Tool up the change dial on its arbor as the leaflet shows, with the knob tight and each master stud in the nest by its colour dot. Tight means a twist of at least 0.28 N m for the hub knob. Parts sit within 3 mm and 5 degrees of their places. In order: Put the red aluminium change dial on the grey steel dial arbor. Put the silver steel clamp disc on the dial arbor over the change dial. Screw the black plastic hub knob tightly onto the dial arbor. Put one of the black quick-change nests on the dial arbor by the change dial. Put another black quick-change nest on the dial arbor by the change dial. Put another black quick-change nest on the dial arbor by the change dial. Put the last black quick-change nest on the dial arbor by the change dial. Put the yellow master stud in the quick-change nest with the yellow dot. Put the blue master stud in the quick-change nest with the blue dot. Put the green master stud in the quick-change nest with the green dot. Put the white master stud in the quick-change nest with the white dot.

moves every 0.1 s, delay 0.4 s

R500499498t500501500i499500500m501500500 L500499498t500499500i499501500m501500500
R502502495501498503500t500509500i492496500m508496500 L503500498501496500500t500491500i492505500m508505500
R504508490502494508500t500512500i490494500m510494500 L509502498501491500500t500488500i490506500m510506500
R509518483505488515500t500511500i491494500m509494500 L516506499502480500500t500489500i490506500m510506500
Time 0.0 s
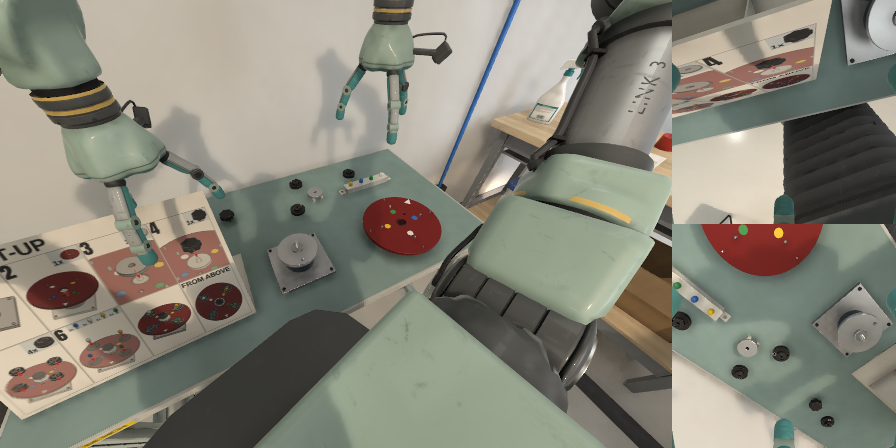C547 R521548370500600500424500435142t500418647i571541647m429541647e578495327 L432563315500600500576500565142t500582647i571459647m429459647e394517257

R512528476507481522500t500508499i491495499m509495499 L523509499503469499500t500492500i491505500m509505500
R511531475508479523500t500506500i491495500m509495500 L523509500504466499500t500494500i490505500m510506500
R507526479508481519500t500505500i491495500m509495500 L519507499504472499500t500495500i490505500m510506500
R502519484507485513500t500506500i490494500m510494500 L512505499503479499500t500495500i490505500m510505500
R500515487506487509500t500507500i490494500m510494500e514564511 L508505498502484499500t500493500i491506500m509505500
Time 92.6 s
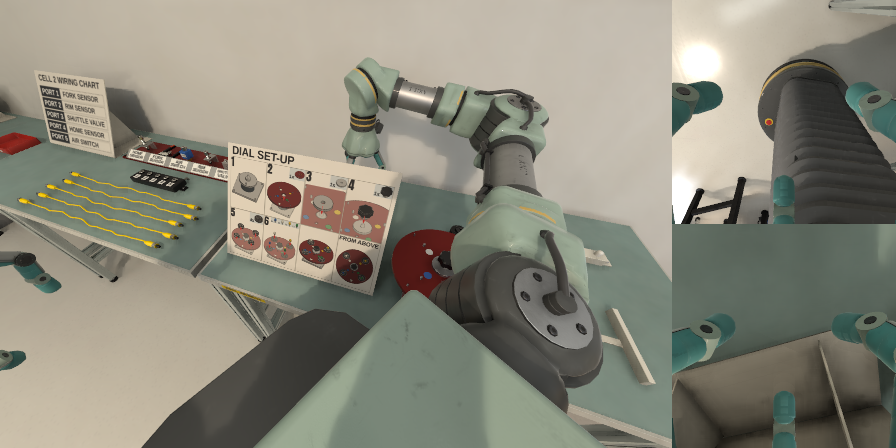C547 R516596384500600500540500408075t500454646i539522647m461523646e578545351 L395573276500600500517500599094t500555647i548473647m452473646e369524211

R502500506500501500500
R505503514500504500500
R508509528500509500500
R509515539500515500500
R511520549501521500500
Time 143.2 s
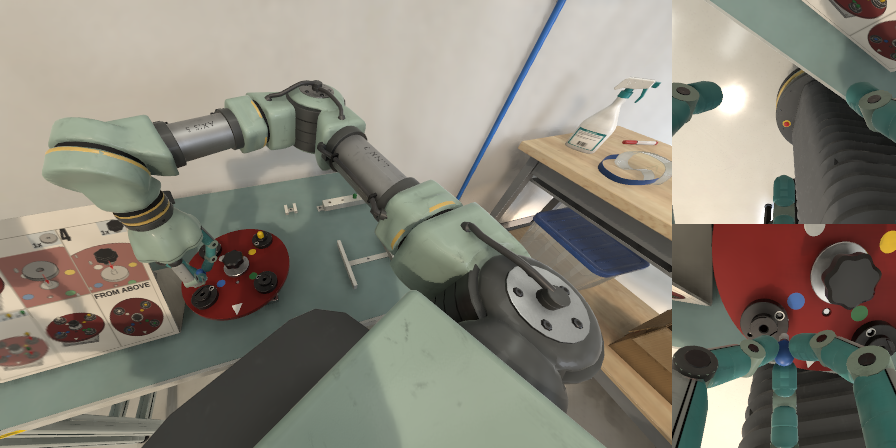C547 R435594307501600501600499495009t500487646i512506646m490506645e492539348 L376573258500600500517500599094t500555647i548473647m452473646e368526190

hold
hold
hold
hold
R502499501t501510495i489491493m508494495
R503499501
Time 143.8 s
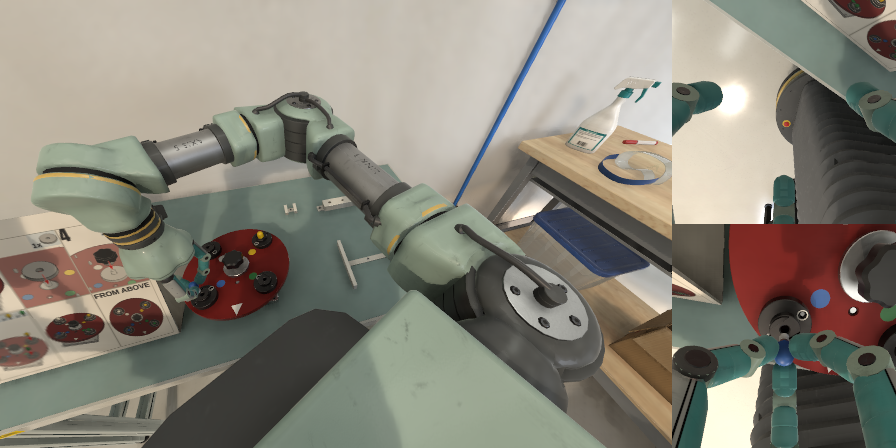C547 R431598303500600500600500495009t500487646i512506646m490506645e487542345 L377573259500600500517500599094t500555647i548473647m452473646e368526190

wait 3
R501503500
R501507500
R502511500e498513500
R502513499
R502512499
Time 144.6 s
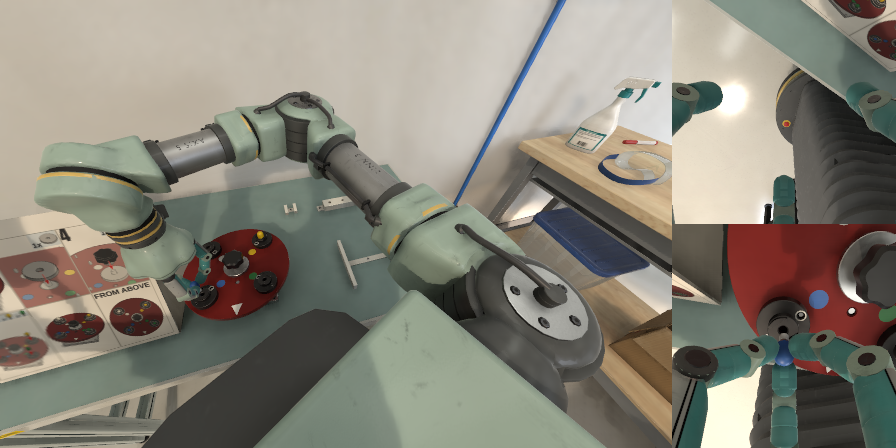C547 R431598303500600500600500495009t500487646i512506646m490506645e487542345 L376573259500600500517500599094t500555647i548473647m452473646e368526190

R501509500
R501505500t501510495i488492493m507494496
hold
hold
hold
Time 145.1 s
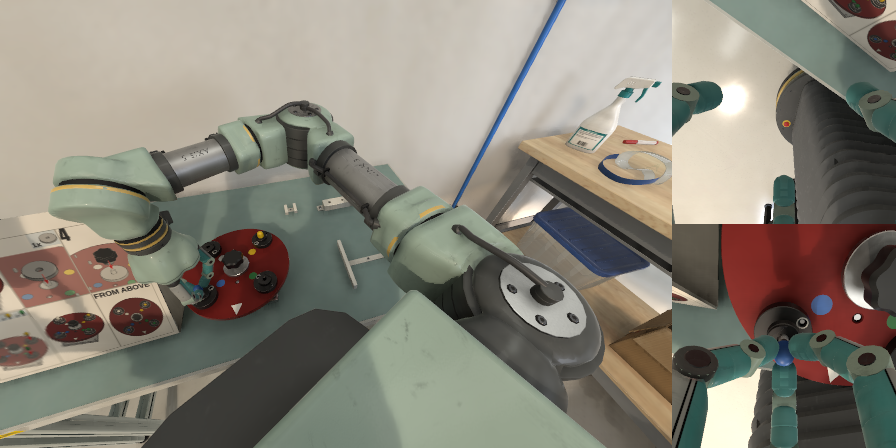C547 R431602303500600500600500495009t500487646i512506646m490506645e487546346 L376573259500600500517500599094t500555647i548473647m452473646e368526190

R502500500t501508496i491493495m505496497
Rt500503499i497498499m502499499
R502500500t500499500i501500500m499500500
Rt500498500i502501500m498501500
Rt500497500i503501500m497501500
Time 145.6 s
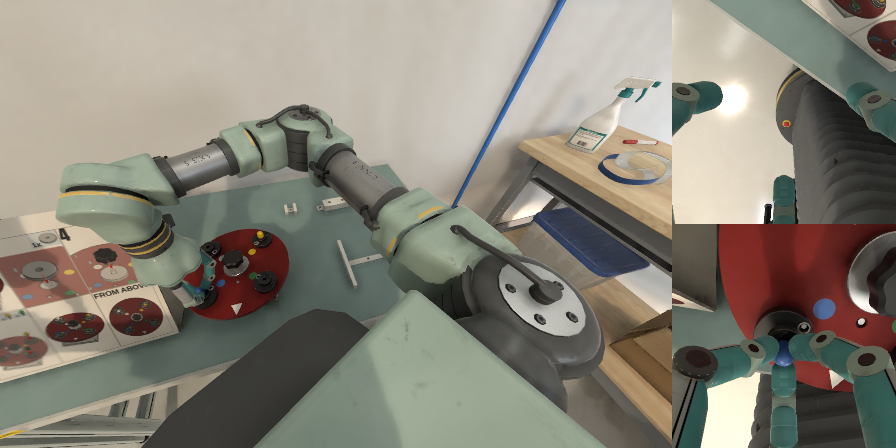C547 R431604303500600500600500495009t500487646i512506646m490506645e487547346 L376573259500600500517500599094t500555647i548473647m452473646e368526190

Rt500497500i503501500m497502500
Rt500497500i502501500
Rt500497500i502502500m497502501
R501496500t500492500i507505500m492505501
R501490500t500492500i507505500m492505501
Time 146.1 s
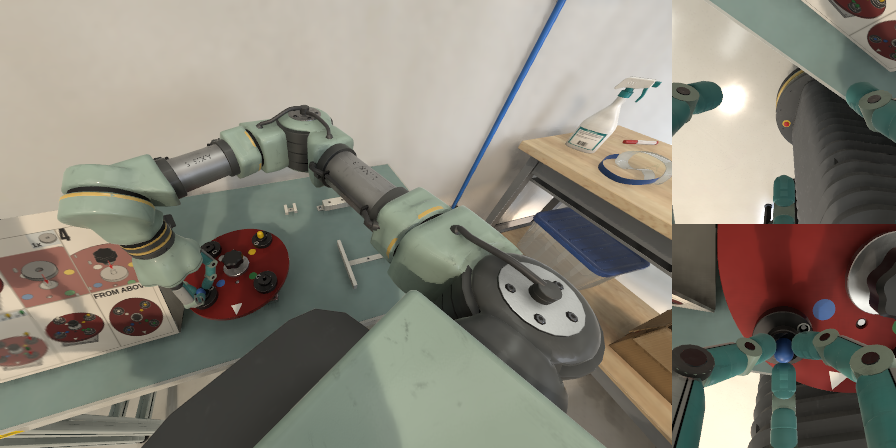C547 R431604303500600500600500495015t500484646i515507646m487507645e487547346 L377573259500600500517500599094t500555647i548473647m452473646e368526190

R503482502
R507475505
R515474515
R525478527
R537486541500499500500m499500500
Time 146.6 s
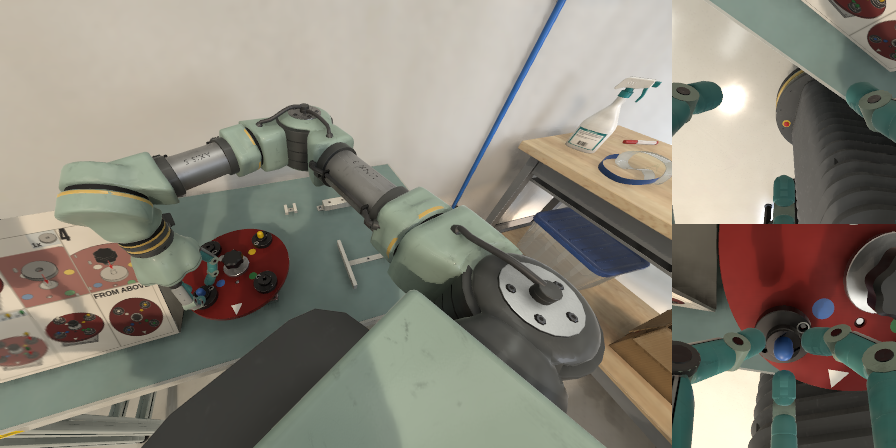C547 R431603304500600500600500495033t500475646i521512646m480512646e487546346 L377573259500600500517500599094t500555647i548473647m452473646e368526190

R547494552500498500500
R553501559500497499500
R556504561500496499500
R556505562500496500500
R556506561500496500500
